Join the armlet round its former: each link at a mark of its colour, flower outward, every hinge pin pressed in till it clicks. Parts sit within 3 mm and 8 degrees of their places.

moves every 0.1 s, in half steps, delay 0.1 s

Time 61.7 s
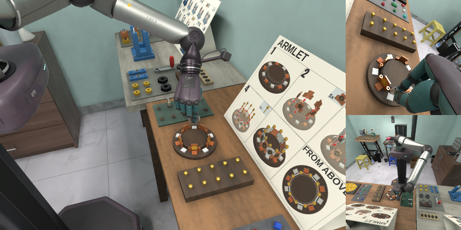C540 R507618387500600493483493402000t514537625i517551625m506545563r490542556l478542551e430530431

R499500497503500499500
R499502493508504497500
R497504490513508494500
R498506488
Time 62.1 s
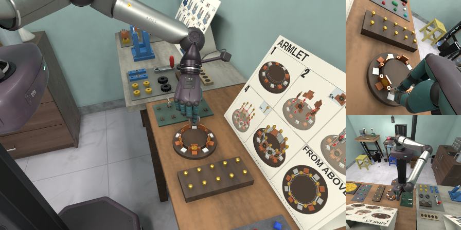C540 R507619386501600497482497402000t514537625i517551625m506545563r490542556l478542551e430529431

R499508491508506497500e505502498
R499508493
R497508490
R497506490
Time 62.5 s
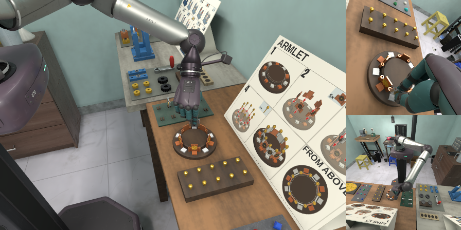C540 R507620385502600500479500402000t514537625i517551625m506545563r490542556l478542551e431529430

R498504488t504515495i501495497r499501500
R499504491
R499506493
R498508495
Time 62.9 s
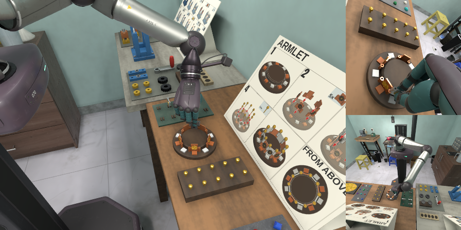C540 R507621384502600500479500402000t515536625i517551625m506545563r490543556l478542551e432530430

R499508497
R499508497
R499506497
hold
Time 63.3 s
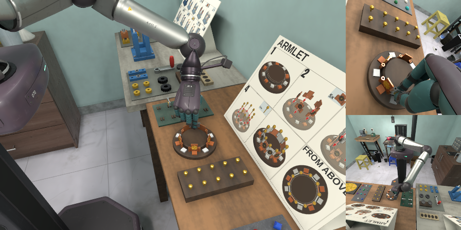C540 R507623384502600500479500402000t515536625i517551625m506545563r490543556l478542551e432531430

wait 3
Rt503512496i501496498
Rt501504499i500499500
Rt500499500i500501500
Rt500497500i499503501
Rt500496500i499505501
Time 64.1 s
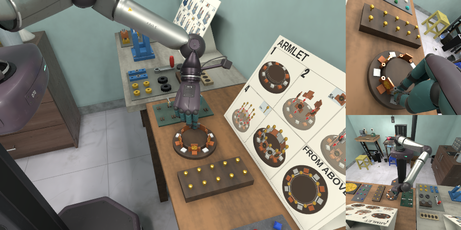C540 R507623384502600500479500402000t515534625i517551625m506545563r490543556l478542551e432531430

hold
hold
Rt500502500i499506501
Rt500504500
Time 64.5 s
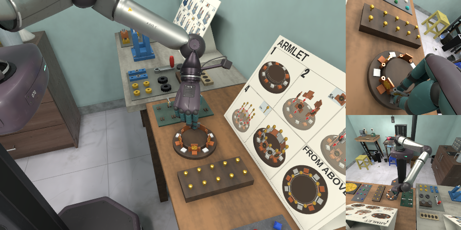C540 R507623384502600500479500402002t514531625i517552626m506545563r490543556l478542551e432531430

Ri499507502
Ri499508502
Ri499508501
Ri499507501
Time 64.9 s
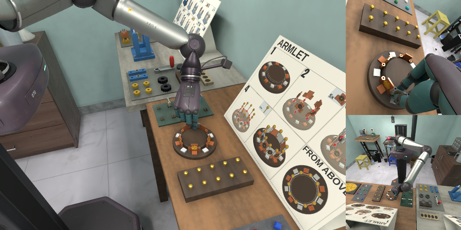C540 R507623384502600500479500402000t515535625i516554626m506545563r490543556l478542551e432531430

Ri499506501
hold
Ri499507500
Ri499507500
Ri499508500
R497502497i499509501
Ri498510501
Ri498511501
Ri498511501
Ri498512501
Ri498512501
Ri498512501
Ri498511500
Ri498511500
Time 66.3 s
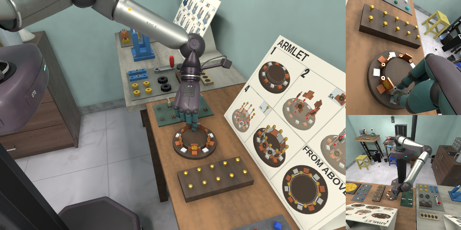C540 R507623384502600500479500402003t514535625i515561628m506545563r490543556l478542551e432531430

Ri498510500
hold
Ri499510500
Ri499510500
Ri499510500
Ri498510500
Ri498510500
Ri499510500
Ri499509500
Ri499509500
Ri499509500
Ri499509500
Ri499509500
Ri499509500
Ri499509500
Ri499509500
Ri499509500
Ri499509500
Ri499509500
Ri499508500
Ri499508500
Ri499508500
Ri499508500
Rt500498500i498511499m500500502r500499501l500499501
Rt501499499i498516498m500500504r501497503l500500503
Ri499512497m500500505r500498506l500499504
Rt500501500m500499507r500499505l501498506
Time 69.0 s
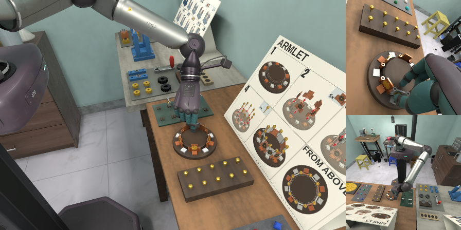C540 R507623384502600500479500402009t515534624i514570625m506545567r490540559l478541554e432531430

Rt500501500i500501499
R499500497i500497500m500499504r500500502l500500502
Ri500494501m500500502r500500502l500500502
Ri501492501m500500502r500500502
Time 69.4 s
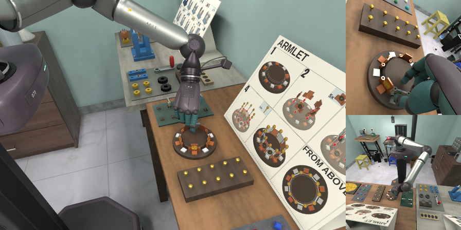C540 R507623384502600500479500402008t515534625i514570625m507543573r490540563l478540558e432531430

Ri501490501r500500502
Ri501489500r500500502l501499501
Rt500502500i501490499
Ri501491498
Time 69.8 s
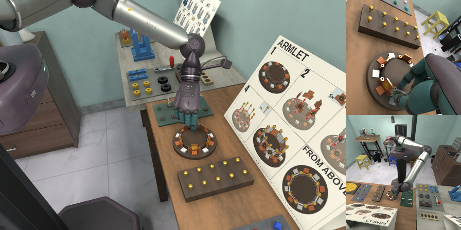C540 R507623384502600499479500402003t515534625i515561626m507543574r490540566l479539560e432531430

Rt500498499i500497498
Rt500497499i500500499
Rt500497499i499502499
Rt500498500i499503500
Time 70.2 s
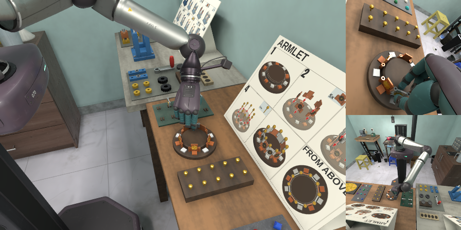C540 R507623384502600500479500402004t515532624i516558624m507544574r490540566l479539560e432531430

Rt500497501i499506501
Ri499507501
R499498497i499508501
R499492497i499507501
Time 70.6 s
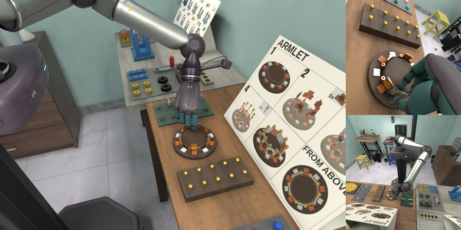C540 R507623384502600500479500402009t515529625i515563625m507544574r490540566l479539560e432531430

R499482497
R498464499500494500500i499502501
R499450504500486500500i500498500
R500454515500464500500
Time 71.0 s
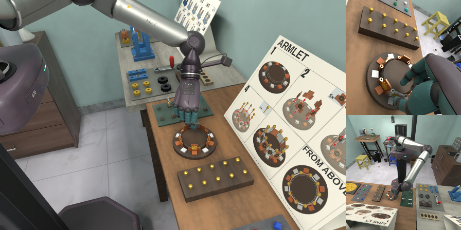C540 R507619384502600500482500402011t515529625i515567626m507543574r490540566l479539560e430528431

R502468522500440500500e447476520
R503484536500412500500
R504492545499392502500i500499500
R503496551499378502500
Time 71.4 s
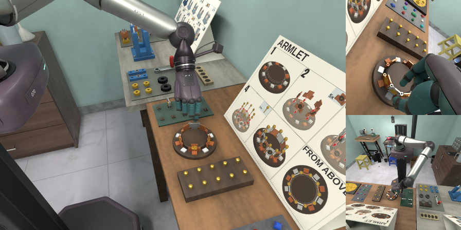C540 R507615389501600501523501403010t515529625i515565625m507543574r490540566l479539560e421522434

R504498553498372499500
R503498553498370499500
R503500551498370499500
R503500551498370499500
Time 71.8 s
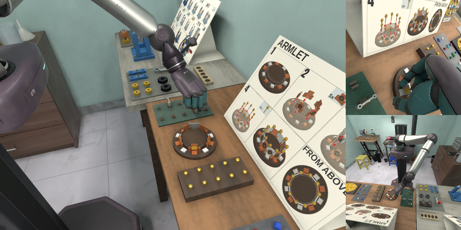C540 R508615398499600501581501442010t515529625i515565625m507543574r490540566l479539560e422505431

R504502553499372497500
R506504556501382496500e659394346
R506508554504398495500e636440360
R503508540505426498500e596472396
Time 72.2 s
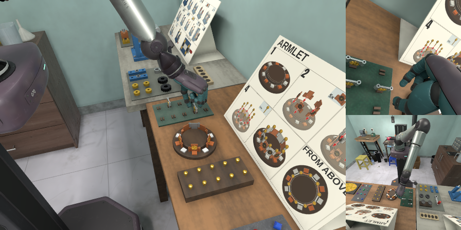C540 R509617405499600498600501504010t515529625i515565625m507543574r490540566l479539560e446485410

R502506527505452498500
hold
hold
hold
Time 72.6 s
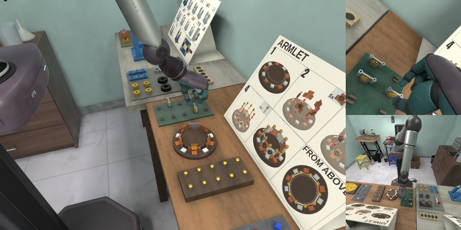C540 R509618409500600499597500524010t515529625i515565625m507543574r490540566l479539560e453484402

hold
hold
R500508496
R500518496
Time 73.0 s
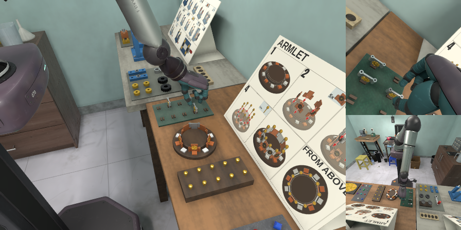C540 R509619409500600500597500525010t515529625i515565625m507543574r490540566l479539560e453484401

R500526496
R499526497
R497522497
R499518497502498501500
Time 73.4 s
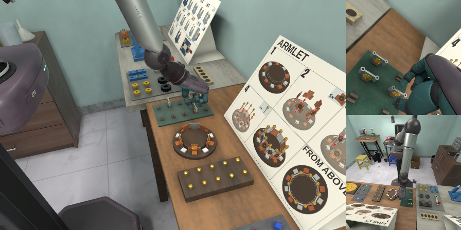C540 R509623409500600500597500525010t515529625i515565625m507543574r490540566l479539560e455488402

hold
R499506497t500506500i500495500
R498502499500500500500
Rt500506500i501494500
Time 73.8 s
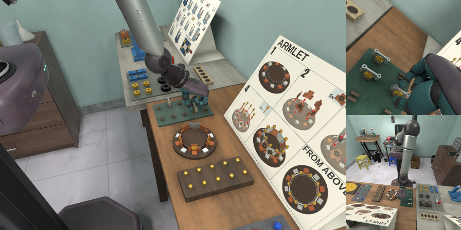C540 R509624409500600500597500525004t515533625i515561626m507543574r490540566l479539560e456489401

Rt500506500i501494500
Rt500506500i501494500
Rt500506500i500494500
R499496497t500503499i500496500
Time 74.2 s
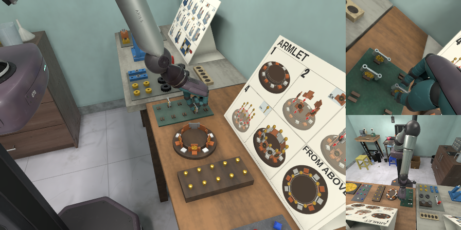C540 R509625409500600500597500525000t515539625i516556626m507543574r490540566l479539560e456489402

R499488497t501506498i501494498r500500499l500500499
R498474495500502500500t501510496i502490496m500500497r500500497l500500497
R493446486500508500500t501514495i502488495l501500497
R485424472501518498500m500500497r500500497
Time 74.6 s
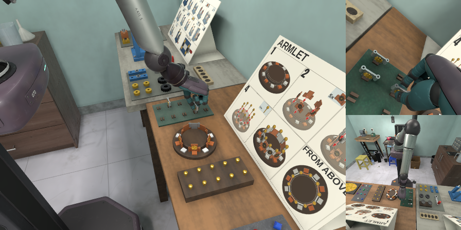C540 R509621408500600500597500524000t515540624i516555626m507544572r490540564l479539558e455486401

R469426438501542498500t501512496m500500497r500500497l501501497
R451446401501566496500m500500497
R437470373502588494500t502512496m500500497r500500497l500500498
R433488361500596494500m500500497r500501497l500500498
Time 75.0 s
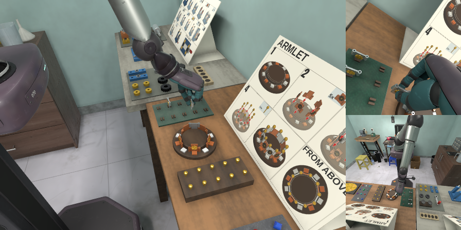C540 R503612396501600501600499494000t515540624i516555626m507544568r490540560l479540555e444479406

R441512377500584494500
R456532407498564495500m500500497r500501498l500501498
R474540442499540497500
R486538471
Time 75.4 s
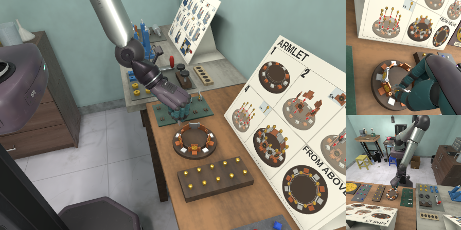C540 R495615380504600500590496456000t515540624i516555626m507544565r490541558l479540552e438485415

R494526487m500501498r500501499l500501499
R496514494498502499500
hold
Rr499501499l500501499
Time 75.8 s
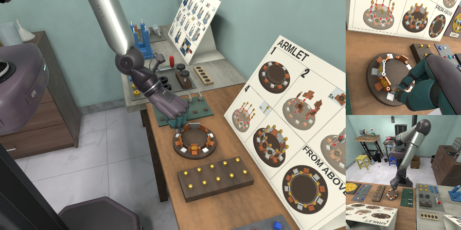C540 R494618378504600499588496453000t515540624i516555626m507545563r490542557l478541552e439489417

hold
hold
R498502499496496494500
R497506503494492489500
R495508502494492489500
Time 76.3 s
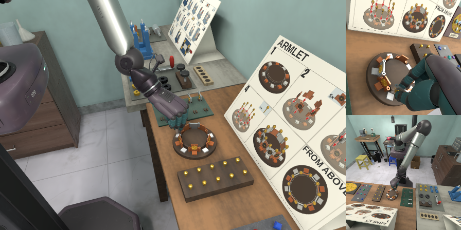C540 R494619378506600498588494454000t515540624i516555626m507545563r490542556l478542551e438491419

R498510499
R501510496
R506508496
R507506494
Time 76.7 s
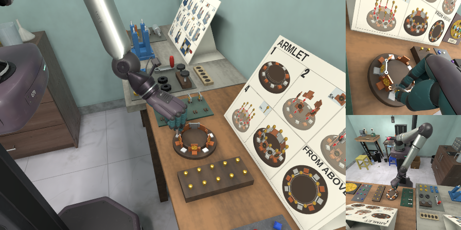C540 R494620379510599496589489457000t515540624i516555626m507545563r490542556l478542551e437494420

R506504496
R504506495
R503506497
R501508496
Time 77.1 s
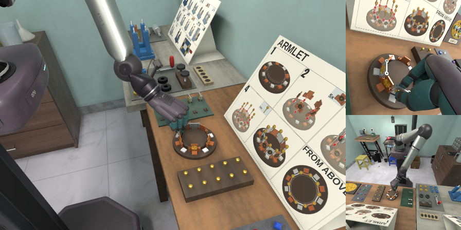C540 R495621378510599496589489456000t515540624i516555626m507545563r490542556l478542551e439495420

R501508498
R499508497
R499506497
R499504497
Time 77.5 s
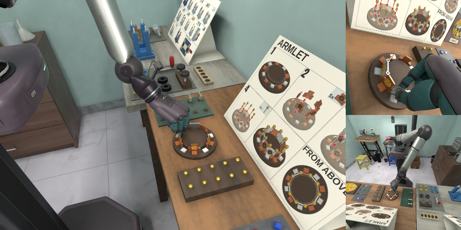C540 R496623378510599496589489457000t515540625i516555626m507545563r490542556l478542551e439496420

hold
hold
Rt501506498i501494498
Rt500499500i500499500
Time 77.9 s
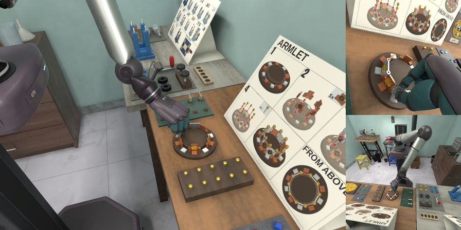C540 R496623378510599496589489456000t515540625i516555626m507545563r490542556l478542551e440497420

Rt500498500i500502500
Rt500498500i500503500
hold
hold
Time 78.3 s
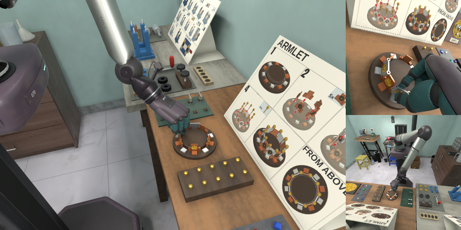C540 R496623378510599496589489456000t514537625i516556625m507545563r490542556l478542551e440497420

Rt500498500i499505500
hold
Ri499505500
hold
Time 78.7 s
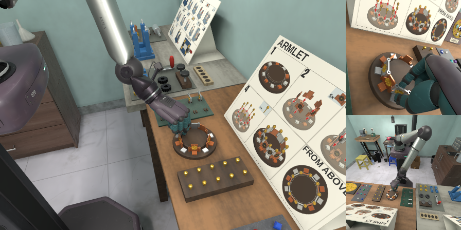C540 R496623378510599496589489457003t514535625i516560625m507545563r490542556l478542551e440497420

Rt501496500i499506500m500499505r500500503l501498502
Ri500502500m500499504r500499504l500499503
Ri500499500m500499508r500498507l501498505
Ri500498500r500500504l500499503
